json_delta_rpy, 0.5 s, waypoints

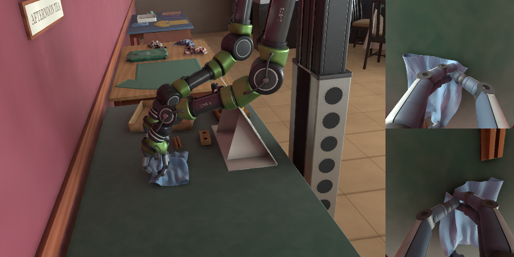R 505 -90 45, -2 0 -100, -100 -1 2, 0, tips 0 9 139, 12 15 144, -12 14 144. L 506 105 46, -2 0 -100, 100 2 -2, 0, tips 0 8 142, 12 4 145, -12 -2 143. Base. Camera 451 1231 743, -7 -90 -42, -99 11 -7

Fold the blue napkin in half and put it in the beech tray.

{"right": {"position": {"x": -16.4, "y": -0.6, "z": 30.7}, "thumb": {"thumb_x": 0.0, "thumb_y": 5.6, "thumb_z": -4.4}, "index": {"index_x": 0.0, "index_y": -7.4, "index_z": -2.9}, "middle": {"middle_x": 0.0, "middle_y": -7.2, "middle_z": -2.6}}, "left": {"position": {"x": -16.3, "y": -0.2, "z": 30.7}, "thumb": {"thumb_x": 0.0, "thumb_y": -9.7, "thumb_z": -4.6}, "index": {"index_x": 0.0, "index_y": 9.7, "index_z": -5.2}, "middle": {"middle_x": 0.0, "middle_y": 5.3, "middle_z": -2.5}}}
